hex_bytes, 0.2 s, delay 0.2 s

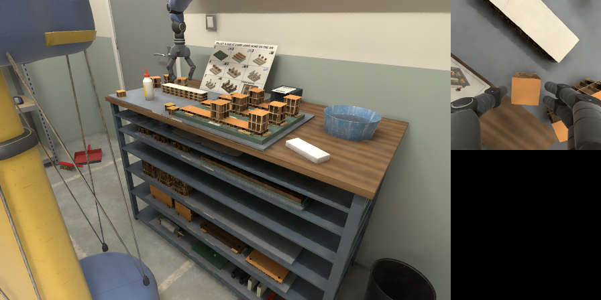R -252 308 1512, -1 100 -1, -100 -1 3, 70, tips 0 -47 177, 15 46 178, -15 45 178. Base. Camera 1267, 0 46 89, 100 -1 0

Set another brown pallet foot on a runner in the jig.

802803806800800800892800800800800800800800800800800800800
